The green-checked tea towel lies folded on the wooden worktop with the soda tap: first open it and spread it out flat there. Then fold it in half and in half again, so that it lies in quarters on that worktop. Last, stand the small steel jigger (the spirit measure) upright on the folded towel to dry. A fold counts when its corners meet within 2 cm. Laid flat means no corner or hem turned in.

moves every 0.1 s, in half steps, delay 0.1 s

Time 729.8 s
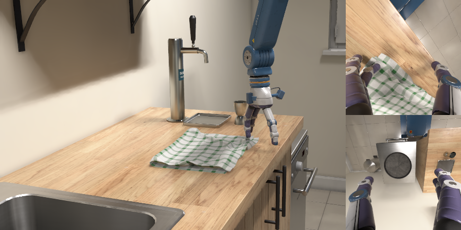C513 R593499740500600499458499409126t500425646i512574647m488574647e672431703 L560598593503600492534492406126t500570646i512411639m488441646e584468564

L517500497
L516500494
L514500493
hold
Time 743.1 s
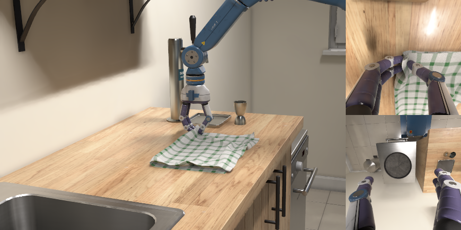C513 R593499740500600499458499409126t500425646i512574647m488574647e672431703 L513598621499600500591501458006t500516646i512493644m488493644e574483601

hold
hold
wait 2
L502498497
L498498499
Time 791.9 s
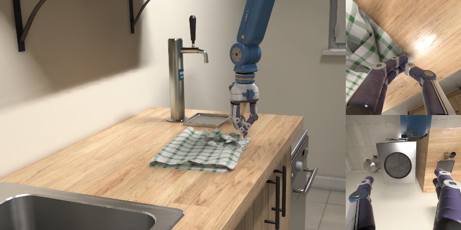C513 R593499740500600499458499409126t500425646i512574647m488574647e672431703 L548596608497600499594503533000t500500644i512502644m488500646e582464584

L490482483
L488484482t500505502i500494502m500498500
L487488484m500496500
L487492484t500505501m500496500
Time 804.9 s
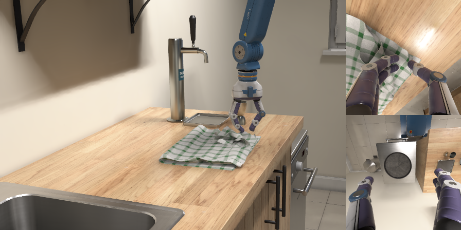C513 R593499740500600499458499409126t500425646i512574647m488574647e672431703 L552596612498600500599502510018t500518645i512483647m488483647e583462589

L507504490
L505508489
L505510489499500502500
L506512487498500503500
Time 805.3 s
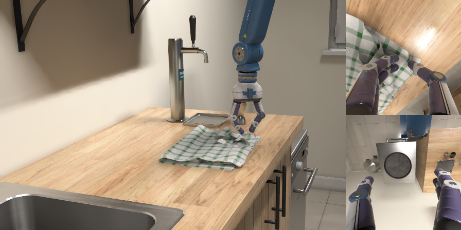C513 R593499740500600499458499409126t500425646i512574647m488574647e672431703 L551597612498600500599502510018t500518645i512483647m488483647e582463589

L508512488
L508510488
L508508488
L508506488
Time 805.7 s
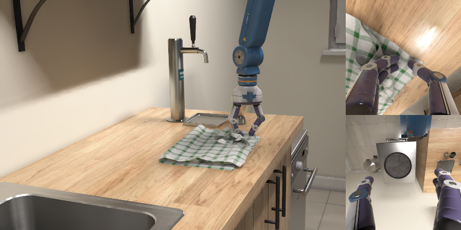C513 R593499740500600499458499409126t500425646i512574647m488574647e672431703 L551600612497600500599503510018t500518645i512483647m488483647e581465591

L509504490
hold
L508502488t500501501
hold
Lt500513501
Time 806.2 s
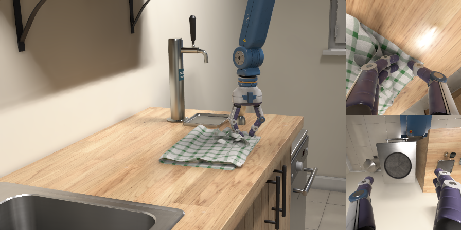C513 R594499740500600499458499409126t500425646i512574647m488574647e672431703 L551600612497600500599503510017t500517645i512483647m488483647e581465591

Lt500515501
Lt500515501
Lt500516501
hold
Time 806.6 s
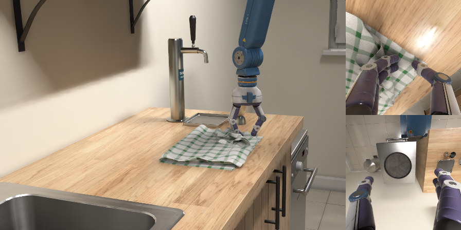C513 R593499740500600499458499409126t500425646i512574647m488574647e672431703 L551600612497600500599503510027t500527645i512483647m488483647e581465591

Lt500510500
hold
hold
hold
hold
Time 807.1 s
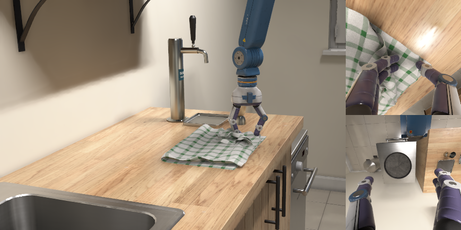C513 R593499740500600499458499409126t500425646i512574647m488574647e672431703 L551600612497600500599503510035t500535645i512483647m488483647e581465591

L509502490500498500500
L508504488499498497500
L507504490499500494500
L507506490500500493500
L507506490500500493500
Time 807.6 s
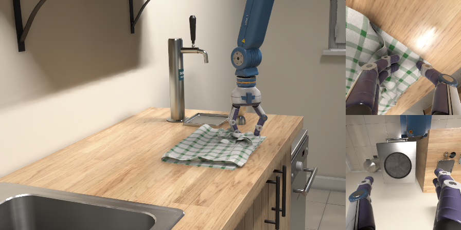C513 R594499740500600499458499409126t500425646i512574647m488574647e672431703 L551600612499600500599501510035t500536645i512484646m488483647e581466591

L508506491502500494500
L508506491
hold
hold
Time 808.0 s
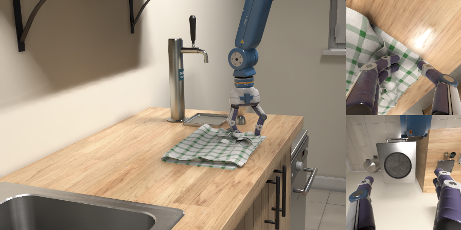C513 R594499740500600499458499409126t500425646i512574647m488574647e672431703 L551600612503600501599497510037t500538645i512484646m488484646e580467590

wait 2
L508508491497498501500
L509508490
L509506490499500502500
hold
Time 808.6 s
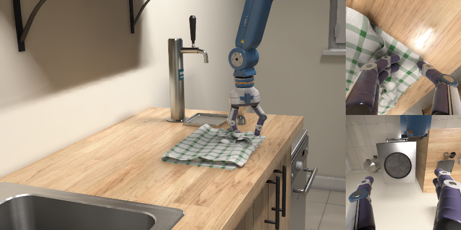C513 R594499740500600499458499409126t500425646i512574647m488574647e672431703 L551600612502600501599498511037t500538645i512485646m488484646e580467591

hold
hold
Lt500515501
hold
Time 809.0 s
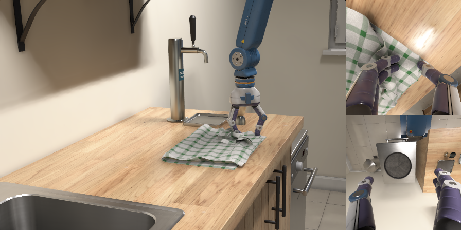C513 R594499740500600499458499409126t500425646i512574647m488574647e672431703 L551600612501600501599499510037t500538645i512484646m488484646e580467590

Lt500514500
hold
hold
hold
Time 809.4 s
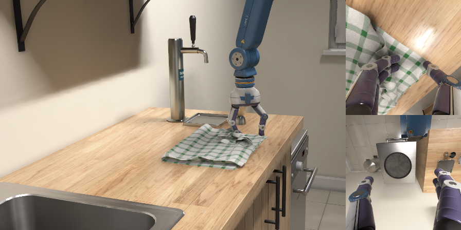C513 R594499740500600499458499409126t500425646i512574647m488574647e672431703 L551600612501600501599499510051t500553646i512485646m488484646e580467590

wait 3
Lt500502502
Lt500498503
Lt500498503
Lt500502502
Lt500504501
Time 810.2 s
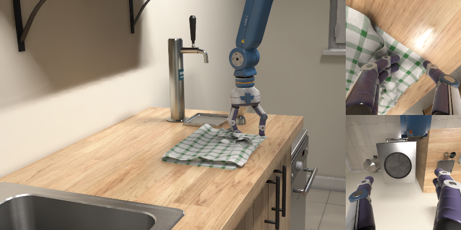C513 R594499740500600499458499409126t500425646i512574647m488574647e672431703 L551600612502600501599498510051t500552648i512484646m488483646e580466590

Lt500506500
Lt500507500
Lt500507500
Lt500507500
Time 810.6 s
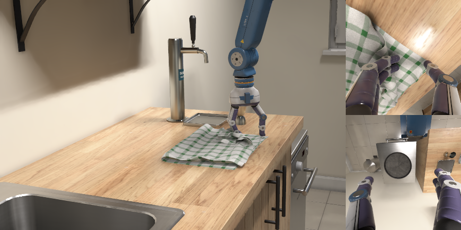C513 R594499740500600499458499409126t500425646i512574647m488574647e672431703 L551600612502600501599498510053t500555649i512485646m488484646e580467590

Lt500507499
Lt500508499
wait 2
L510508492499500502500t500507499
L508508491498500499500t500507499
Lt500508499
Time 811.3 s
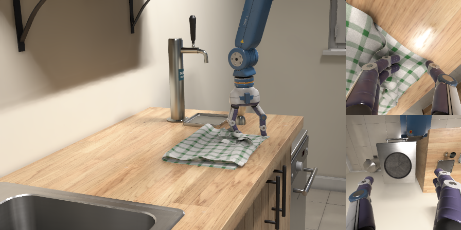C513 R594499740500600499458499409126t500425646i512574647m488574647e672431703 L551600612503600501599497510057t500559649i512485646m488485646e580467590

Lt500508499
L508506491t500508499
Lt500509498
L508506491500498500500t500510497
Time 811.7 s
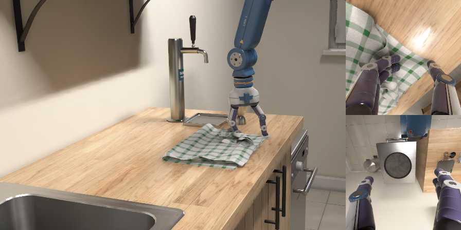C513 R594499740500600499458499409126t500425646i512574647m488574647e672431703 L551600612504600501599496510060t500563649i512486646m488486646e580467590

Lt500511497
L507506493499500502500t500510497
Lt500508497
hold
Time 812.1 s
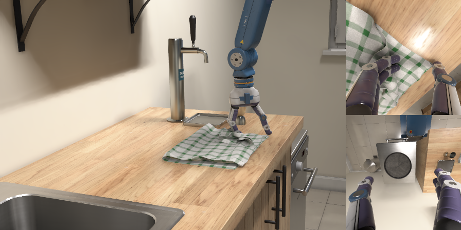C513 R594499740500600499458499409126t500425646i512574647m488574647e672431703 L551600612504600501599496510073t500575646i512486646m488485646e580467590

hold
hold
L507500490t500487501i500481501m500482501
L507496490t500485501
L507488490498502499500
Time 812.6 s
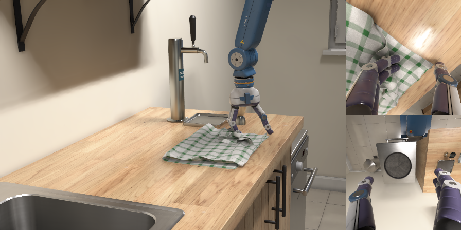C513 R594499740500600499458499409126t500425646i512574647m488574647e672431703 L551600612503600501599496510076t500576645i512483646m488483646e580467590

L507482490497504501500t500484499
L509474490499512502500t500479500i500497500
L513466487499520502500t500480500
L514462486499524504500t500484500m500499500
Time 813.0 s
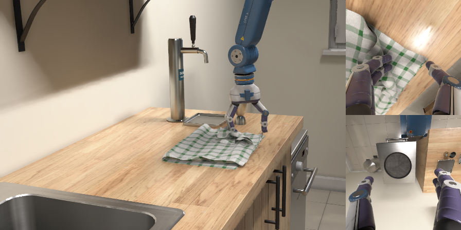C513 R593499740500600499458499409126t500425646i512574647m488574647e672431703 L552597612503600501600497506069t500554646i512467646m488468647e582464589

L514462486499526504500t500488500
L512468486498524503500t500499500i500503500m500503500
L512474486498520503500t500493499i500510499m500511499
L511486488t500497500i500501500m500501500
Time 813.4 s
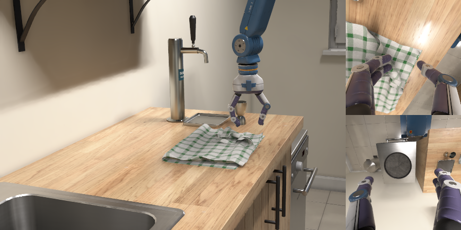C513 R593499740500600499458499409126t500425646i512574647m488574647e672431703 L553590611501600501599499488053t500538646i512468647m488468647e586458585

Lt500490498i500503499m500503499
Lt500499500i500494500m500493500
hold
L503498488
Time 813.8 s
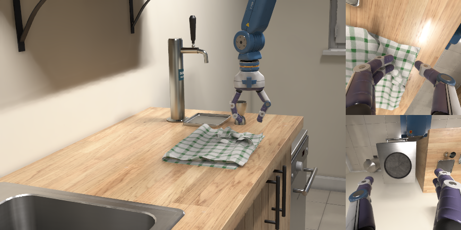C513 R593499740500600499458499409126t500425646i512574647m488574647e672431703 L554588611500600500599500483043t500532645i512471646m488472646e587457584

L494498484500492500500
L483498479500484500500
L470498473500474500500
L462496470497470501500
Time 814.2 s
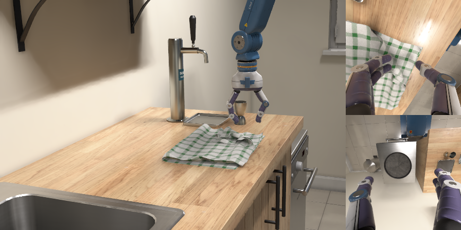C513 R593499740500600499458499409126t500425646i512574647m488574647e672431703 L551588610500600501599500488050t500534645i512467646m488467646e586458581

L461496469499468502500
L460494470499466502500
L460494470499466502500
L461496472497468501500
